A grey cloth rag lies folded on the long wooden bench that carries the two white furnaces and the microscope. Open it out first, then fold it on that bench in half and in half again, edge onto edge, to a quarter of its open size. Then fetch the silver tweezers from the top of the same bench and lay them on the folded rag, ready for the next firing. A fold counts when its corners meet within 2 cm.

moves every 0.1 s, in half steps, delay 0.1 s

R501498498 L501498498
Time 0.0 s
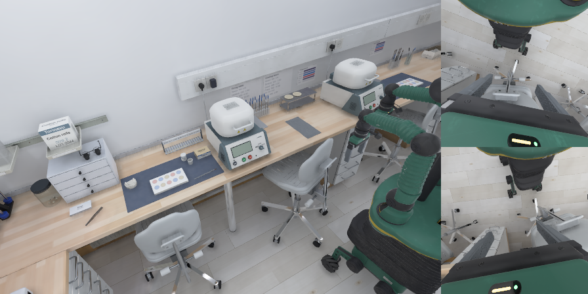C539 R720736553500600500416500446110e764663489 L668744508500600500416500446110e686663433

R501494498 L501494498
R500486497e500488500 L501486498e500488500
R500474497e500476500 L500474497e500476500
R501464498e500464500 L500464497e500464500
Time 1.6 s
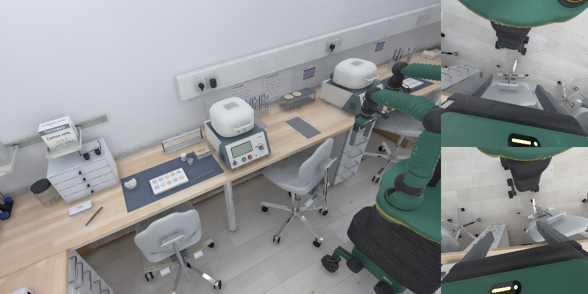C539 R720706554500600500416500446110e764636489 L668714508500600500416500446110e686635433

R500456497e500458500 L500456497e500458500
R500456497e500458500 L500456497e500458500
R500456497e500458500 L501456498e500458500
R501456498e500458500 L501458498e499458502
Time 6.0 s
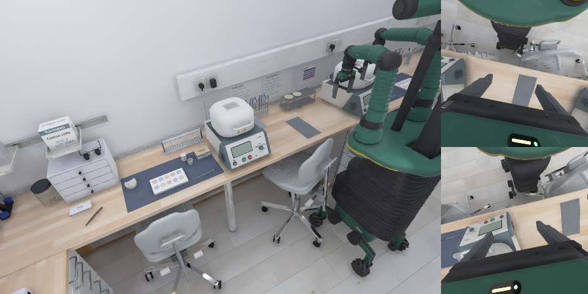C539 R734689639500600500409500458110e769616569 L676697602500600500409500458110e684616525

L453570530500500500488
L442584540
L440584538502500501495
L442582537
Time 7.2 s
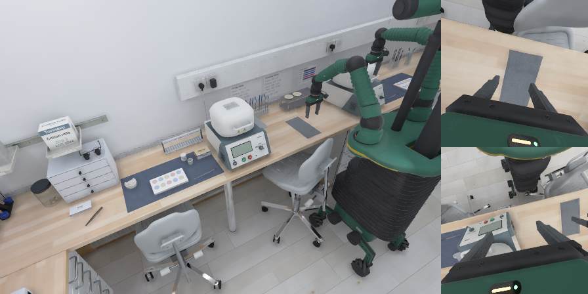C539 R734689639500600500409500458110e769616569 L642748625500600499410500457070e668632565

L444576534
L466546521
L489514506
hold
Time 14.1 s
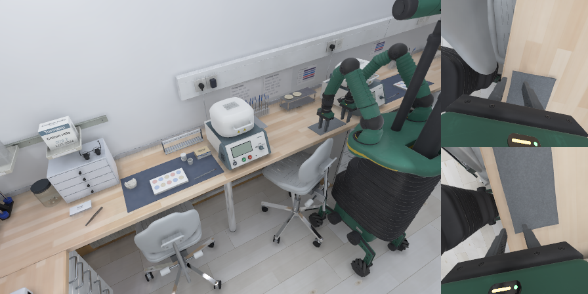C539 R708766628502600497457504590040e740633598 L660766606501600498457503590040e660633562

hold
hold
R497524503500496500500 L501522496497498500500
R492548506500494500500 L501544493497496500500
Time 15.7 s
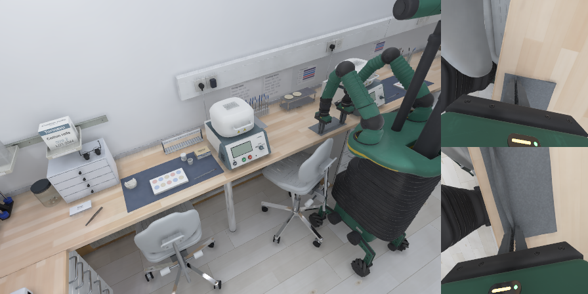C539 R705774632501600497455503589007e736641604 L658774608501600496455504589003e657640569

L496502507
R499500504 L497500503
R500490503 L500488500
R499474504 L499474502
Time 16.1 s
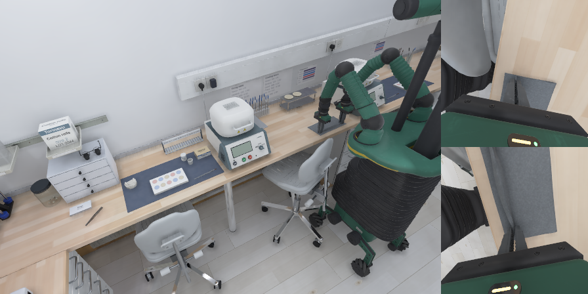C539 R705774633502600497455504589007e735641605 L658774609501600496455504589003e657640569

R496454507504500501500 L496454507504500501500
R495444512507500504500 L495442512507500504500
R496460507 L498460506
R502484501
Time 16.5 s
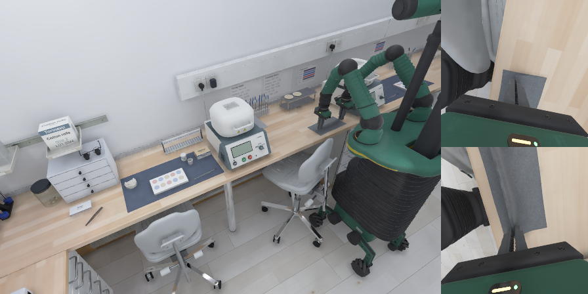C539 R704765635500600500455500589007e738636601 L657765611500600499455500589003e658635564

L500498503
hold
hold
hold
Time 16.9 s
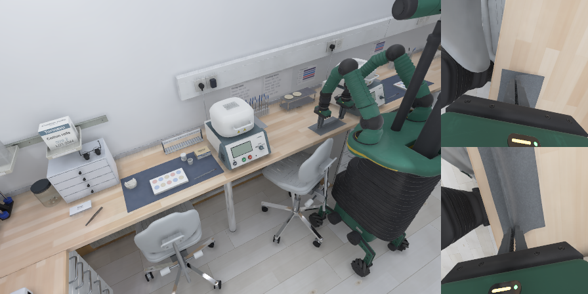C539 R704765636500600499455500589007e739636600 L657765612500600499455501589003e659635564

R490468518 L491468516
R479442543 L479442540
R472442557 L472442557
R468454565 L468454568
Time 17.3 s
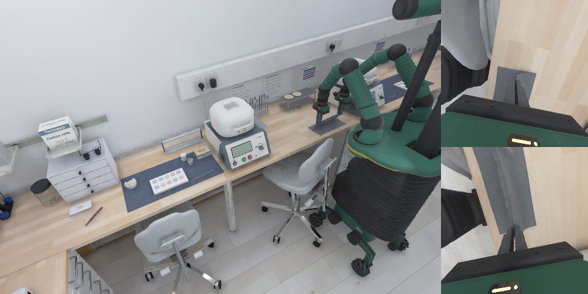C539 R701757642500600500455500589007e740635600 L654757617500600499455501589003e658634562

R466470573 L464468575
R462484578e483546544 L462484578
R460502579 L460502577
R463518576 L462518575
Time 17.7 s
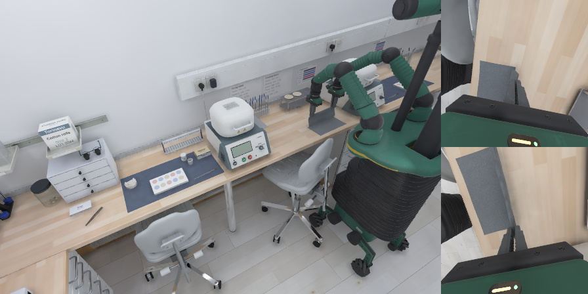C539 R692752658500600499455501589007e737641606 L645752634500600499455501589003e655640568

R467534569 L465534571
R469546563 L469546563
R475560553 L477560551
R482566540 L482566540
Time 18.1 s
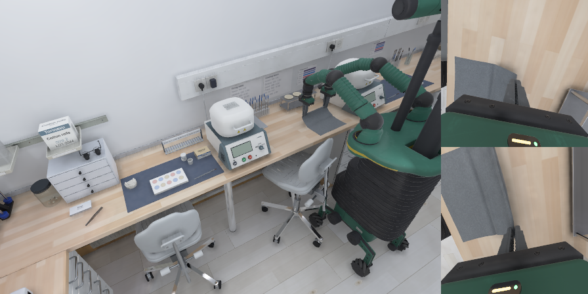C539 R685761673500600499455501589007e731658616 L638761649501600498455502589003e651656579

R490552523 L489550522
R496532510 L496530507
R500520503 L500520503
R500518500504500501505 L500518503504500501509
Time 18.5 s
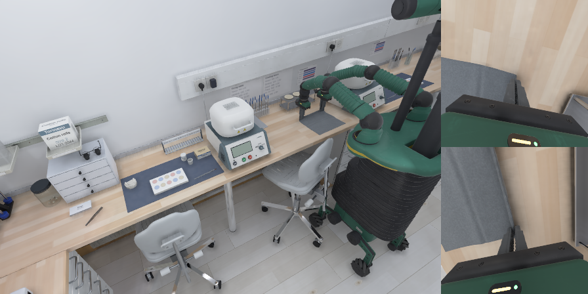C539 R683771678500600499455501589007e728672621 L635771653500600498455502589003e650667584

R499512504507500504500 L498510506507500504500
R496502507509500505512 L496502507509500505513
R495496509512500508500 L495496509512500508500
R496496507513500506512 L496496507513500506512
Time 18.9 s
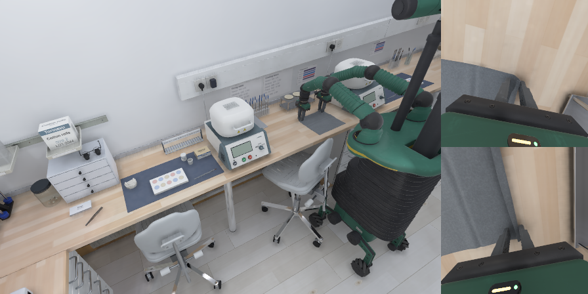C539 R682773679498600504455495589024e728672621 L635773655498600504455496589024e650668585

R498496509513500506500 L498496509513500506500
R496496510512500505500 L495496512512500505500
R493496515509500505500 L494496516509500505500
R490496521506500502500 L490496521
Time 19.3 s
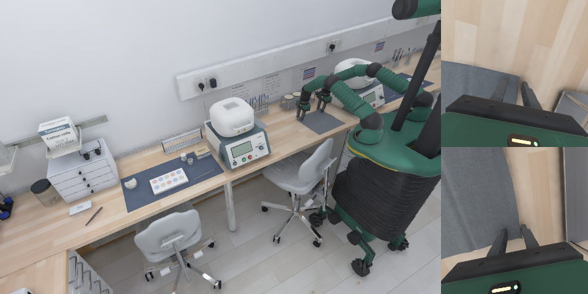C539 R680773682494599513455485588036e728667619 L633773658494599512456486589036e651664583

R490498523503500503500 L489496522504500501500
R489496525505500504500 L489498522504500501500
R489496522 L488496524505500504500
R490494521504500501500 L490494521
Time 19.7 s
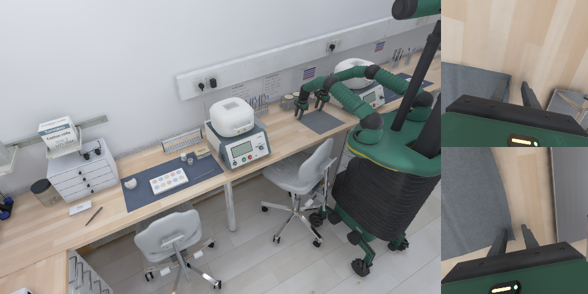C539 R678773687492598516455482588036e728671620 L631773663492599515456483588036e651667584

R499482504498500499500 L500480506498500499500
R507466485491500495500 L510466485491500495500
R517462468484500491500 L516460466484500491500
R521466460479500490500 L521466460479500490500
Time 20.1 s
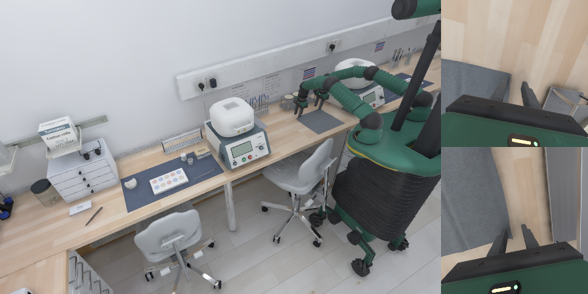C539 R678769687494599512455487588036e727673621 L631769663494599511456487589036e651668585

R515480471485500493500 L515480473485500493500
R508492488
hold
hold
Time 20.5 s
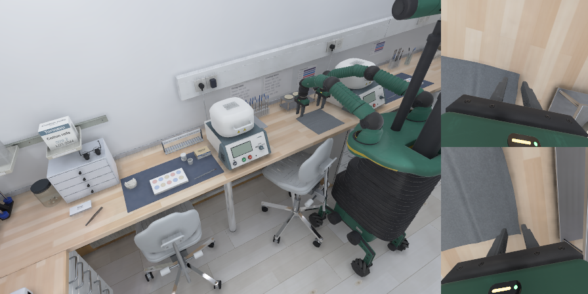C539 R680766683498600504455496589036e728673621 L633766658498600503455496589036e651668585

hold
L503496497
hold
R503496497
R504496495
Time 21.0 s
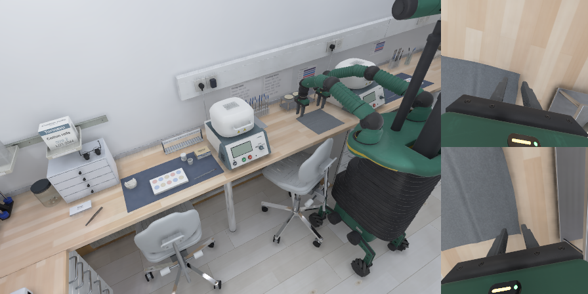C539 R680766682498600504455496589036e728673621 L633766658498600503455497589036e651668585

hold
hold
hold
R498522509497500500500 L500520503498500499503
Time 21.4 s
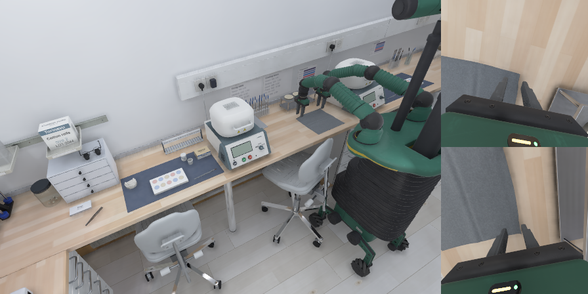C539 R680766682498600504455496589036e728673621 L633766658498600503455497589036e651668585

R493544518494502498500 L498542509497500497500
R495544515 L496542507
R500526506 L497524503
R504510495 L501508498
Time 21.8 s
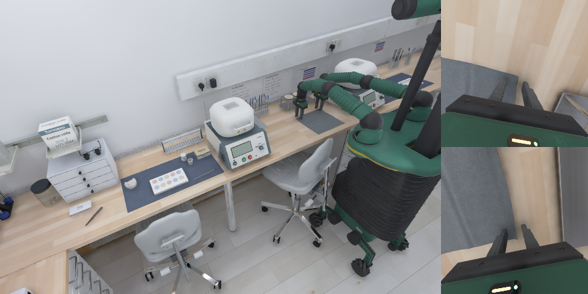C539 R679774686500600501455499590036e726689623 L632773660500600501455499589039e651676588

R504504493502500501492 L504504495502500501489
R504504493 L504504493
R506502490500500500483 L504502490500500500485
R508502488 L505502488
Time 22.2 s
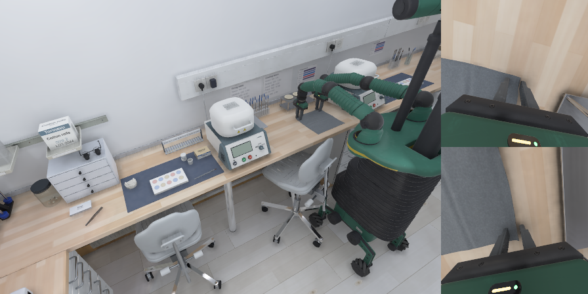C539 R679775685499600501455499590022e726691623 L633775659499600502455498589021e651677588

R508502488500500500491 L505502488500500500491
R509502487 L506502487
R509502487499500502495 L506502490500500500495
R509502487499500502495 L508502488500500500495
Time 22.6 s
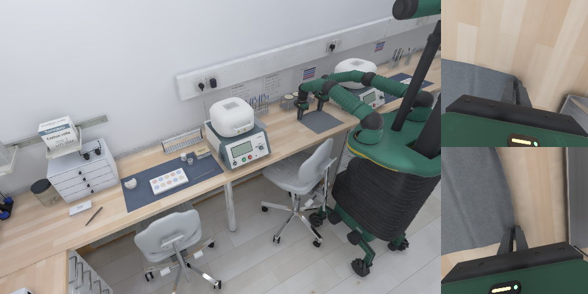C539 R680775683499600501455499590005e727684623 L633775657499600502455498589004e651674587

R509506487 L506502487
R506506490
L502502494
R504496495 L503492497
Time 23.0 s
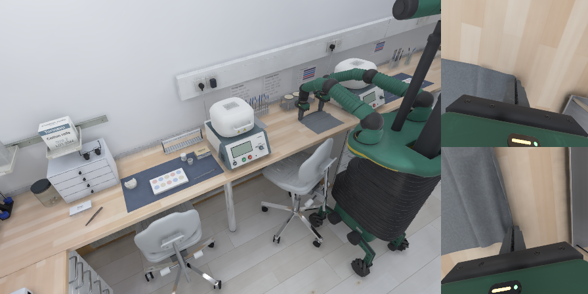C539 R681774681498600501455498590003e727679622 L634775656499600502455498589003e650671586

R505482494 L502478494
R508462488498500499500 L505458491498500499500
R509440484498500499500 L509440484497500497500
R509450484498500499500 L509450484
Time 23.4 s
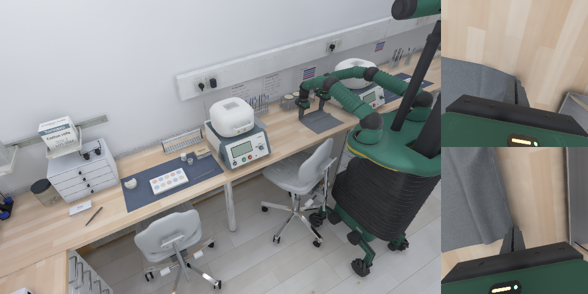C539 R681769680499600500455499590002e728675621 L635769655500600501455499590003e650668585

R506476490
L503496497
R502500501
L501498498499500502500
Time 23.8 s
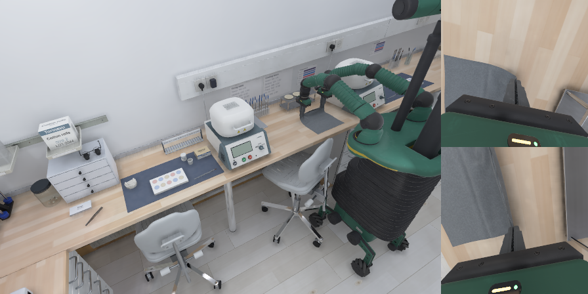C539 R682765679500600500455500590002e728670620 L635765654500600500455500590003e651664583

hold
hold
R509480484 L509480484
R517456465 L516456466
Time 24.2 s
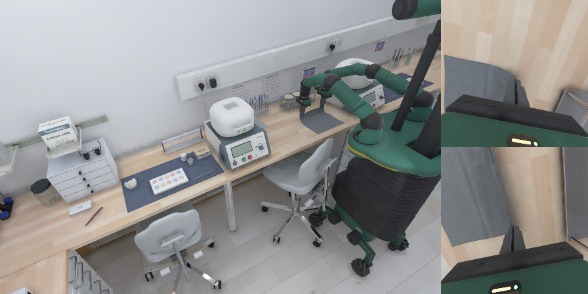C539 R682764678500600500455500590002e728670620 L636764653500600500456500590003e651664583

R527444447e524420476 L525444447
R533448434 L532448435
R537464426 L537464429
R540480423 L539480428
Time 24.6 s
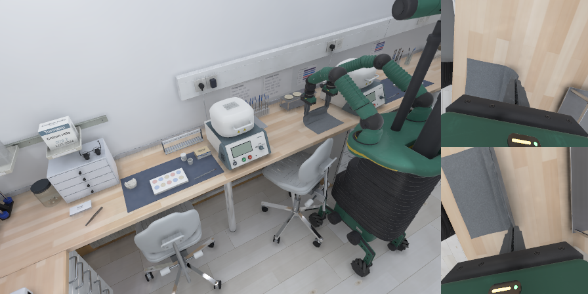C539 R688754667499600500455499590002e733653614 L641754642499600501455499590003e652649575

R540496423 L537496426
R538510425 L537510426
R536526428 L535526429
R533540434 L532540435
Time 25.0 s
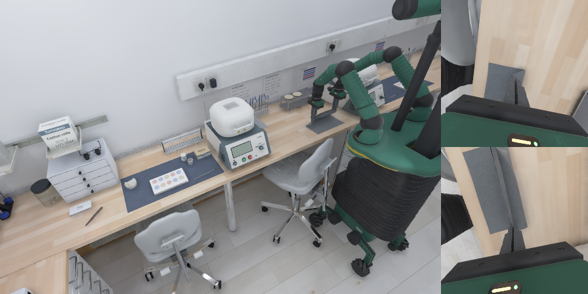C539 R696755651499600500455499590002e738640605 L649755626499600501455499590003e656638566

R529554445498500499500 L527552447
R522562456 L523562459
R515552471 L515552471
R507532485 L507532485
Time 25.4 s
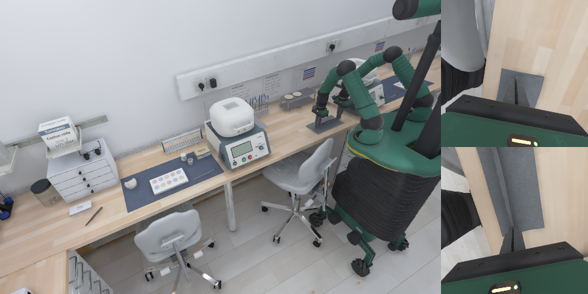C539 R702768640500600500456500590002e737639603 L654768616500600500455500589003e657637566

R504518493 L505518494
R505514494500500500510 L504514493500500500509
R505510491496500499500 L505510491497500497500
R505502488493500496514 L506502490493500496512
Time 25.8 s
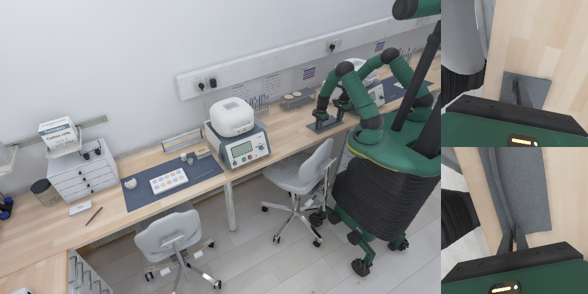C539 R702772638500600499456501590012e735641604 L655772614500600499456501590012e657640569

R506498490490500494500 L506498490488500495500
R508496488487500494512 L505498488488500495512
R508498488488500495500 L506498487490500494500
R508498488488500495500 L508496488488500492500
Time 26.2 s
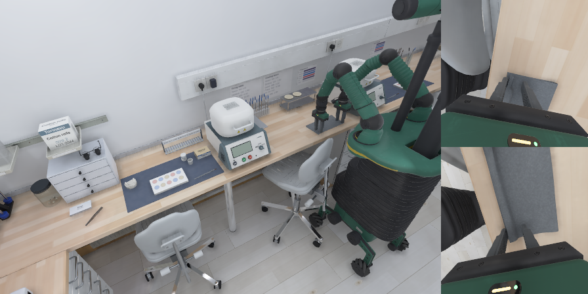C539 R703773636504600491456510589036e735643607 L656773612504600492456509589036e655642570

R510498482491500495500 L511496481490500494500
R512496474493500496500e506500505 L514496475494500498500
R516496466 L517496468496500499500
R519496466496500499500 L517496468496500499500
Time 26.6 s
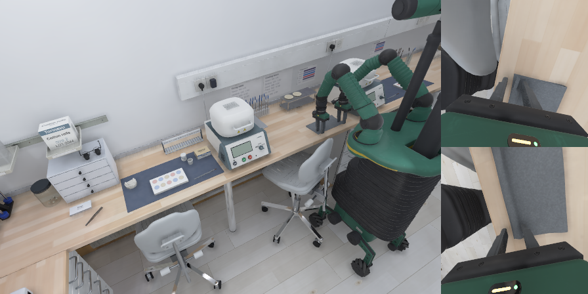C539 R705773632507599485456517588036e736644608 L658773608507599485456516588036e653643570

R517496468496500499500 L517496468496500499500
R516496469497500497500 L516496469497500497500
R510480479504500501500 L508476478504500501500
R504456495515500507500 L495448490515500507500
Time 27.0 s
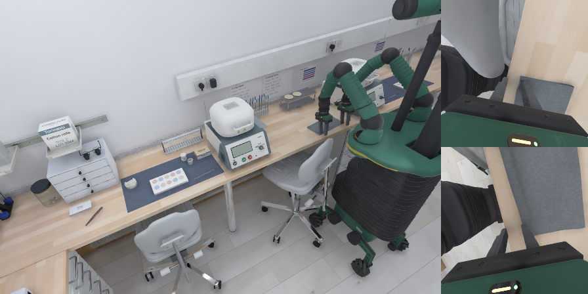C539 R709772625508598483456519588036e737642606 L661772601508598483456519588036e654641568

R500452506515488507500 L484436494513488509500
R502464507508472507500 L478440492508474507500
R499482510502464504500 L470450492503466503500
R497496516500464503500 L461456493499462502500
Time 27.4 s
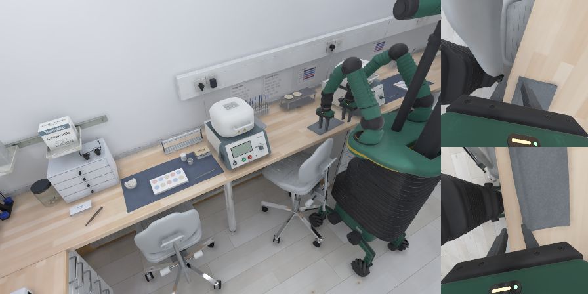C539 R709764626504600492444509582036e741634600 L658759600504600493445508583036e659631558

R497500516500464500500 L458458490499462502500
R498498514502462501500 L459458489500462503500
R500496513502462504500 L461458487500464503500
R500498513500464503500 L461458487500464503500
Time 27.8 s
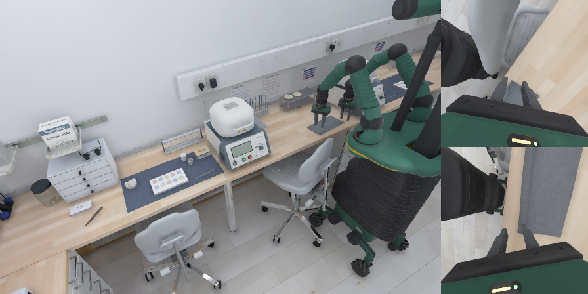C539 R708764630505600494423508563036e742635602 L648751598505600494423507564036e660626551

R500500513500462503500 L459458489500464503500
R498498514500462503500 L460458492500462503503
R498498514502464504500 L461458490500462503500
R500498513503464503500 L461456487500464503500
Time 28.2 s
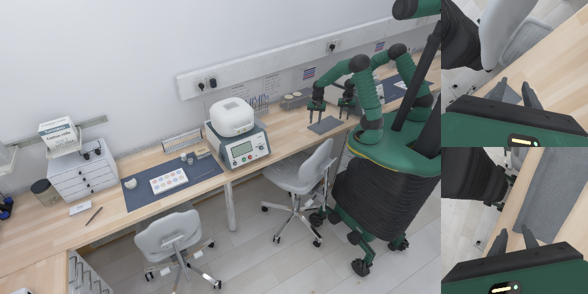C539 R707764633504600495408506539036e744636604 L639742596504600496408505540039e662623545

R500498513502462501500 L461456487500464503500
R498498514500462503500e513508519 L459458489500464503500
R498498514500464503500e516508519 L458458490500464503500
R500498513502464504500 L461458490500462503500
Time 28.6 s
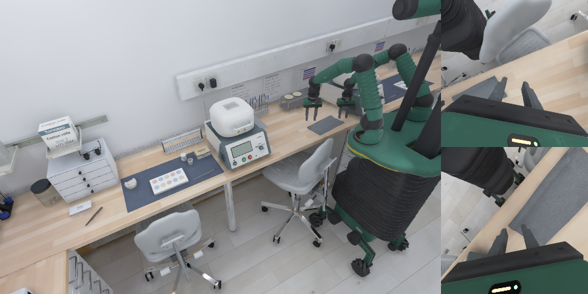C539 R707764636504600497401504512036e745637607 L630733593503600497401504513039e664621541

R500498513502464504500 L462458489500462503500
R500498513500462503500 L461456487500464503500
R500498513502462501500 L459456489500464503500
R497498513502464501500 L459458489500464503500
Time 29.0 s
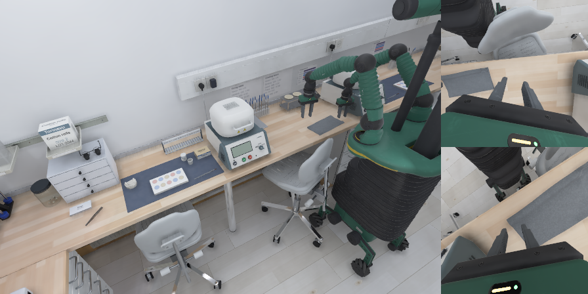C539 R706765639502600498401502483036e748638610 L621724591502600499401502485039e665620538

R498498514502464504500 L461458490500464503500
R500498513502464504500 L462458489500464503500
R501498508502474501500 L474470491502474501500
hold
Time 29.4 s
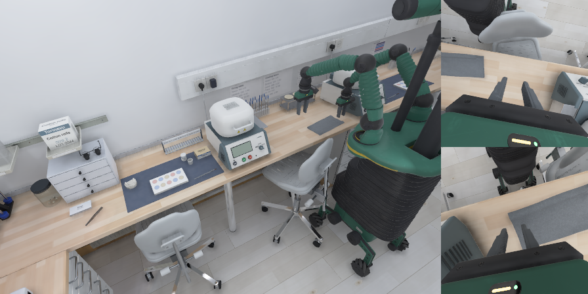C539 R706765642501600500409501458036e750639612 L612716589500600499409500459039e664620537

R500496500500498500500 L498496499
hold
hold
hold
L504496498
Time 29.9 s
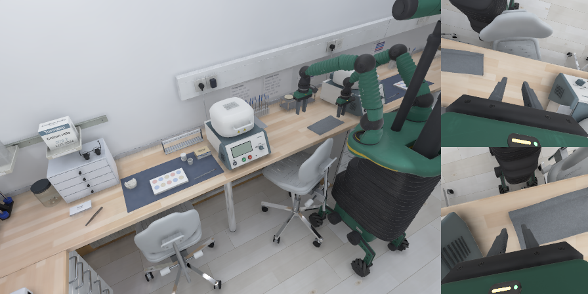C539 R705765643501600500410501455036e750640613 L611715589501600500410501457039e664620537

L505496497
hold
hold
R497528503496492510500
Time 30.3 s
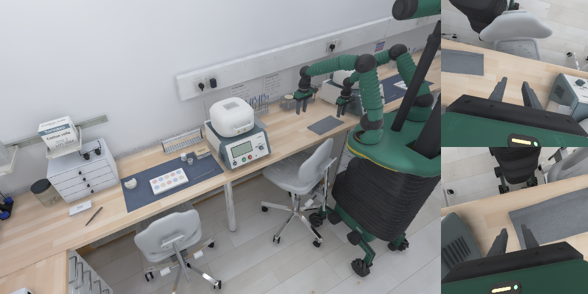C539 R705765643501600500410501456036e750640612 L612715589501600500410500457039e664620537

R493554505494484516500
R496546505495488512500
R500522503
R501510498
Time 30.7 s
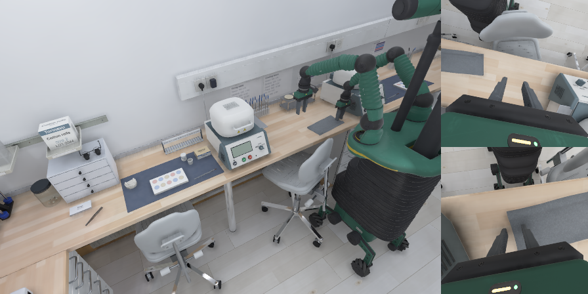C539 R704774644494600496414492449036e752645618 L612715589501600500410500457039e664620537

R501506496500500500491
R500502494
R492502493500500500489
R489502491
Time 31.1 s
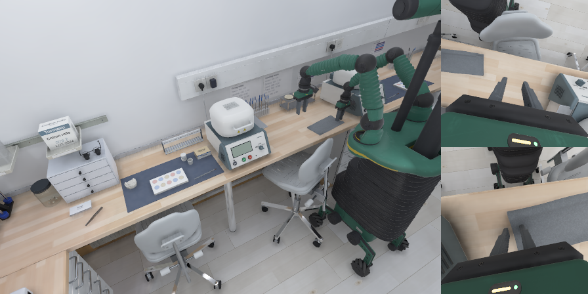C539 R704775644494600496414493449021e751647619 L612715589500600500410500457039e664620537

R488502490499500502490
R488502490
R492502493500500500495
R492504493500500500495
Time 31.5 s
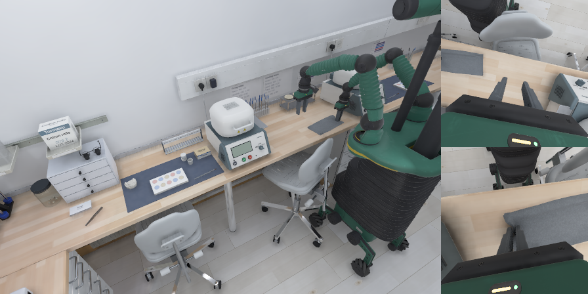C539 R701775642494600496415493448004e750647619 L612715589501600500410500457039e664620537

R494504495
R495504493
R498502496
R500490497
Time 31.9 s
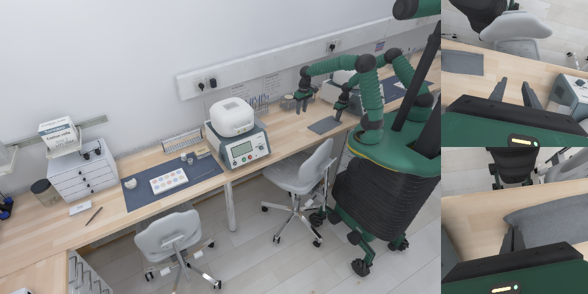C539 R700775641494600496415493448003e749647618 L612715589501600500410500457039e664620537

R498474496
R492452493505500494500
R489442491508500488500
R492460491505500491500
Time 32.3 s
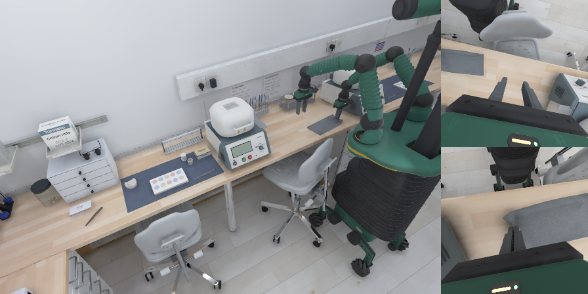C539 R699768641497600498415496448003e748644615 L612715589501600500410500457039e664620537

R498484496
hold
hold
R503498500
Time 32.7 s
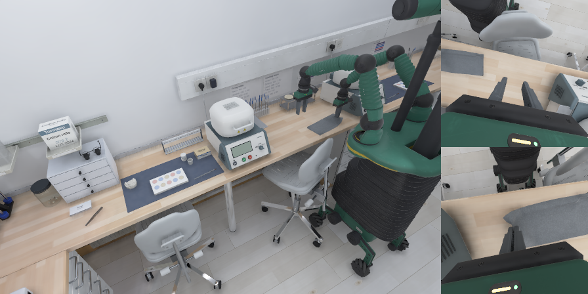C539 R698765640499600500414499448003e747641612 L612715589501600500410500457039e664620537

hold
R491482492
R472454481
R454440468e493482478
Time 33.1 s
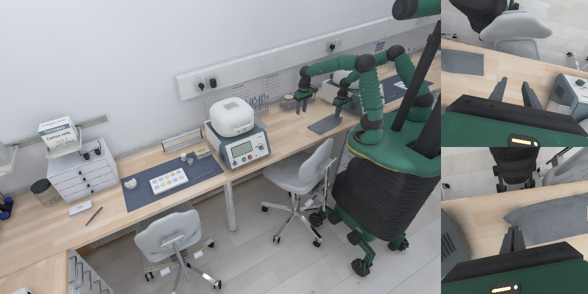C539 R696762639499600500414499448003e747641612 L612715589501600500410500457039e664620537

R442444460e483490480
R433460458e470500482
R427476456e459512486
R424494453e452522488
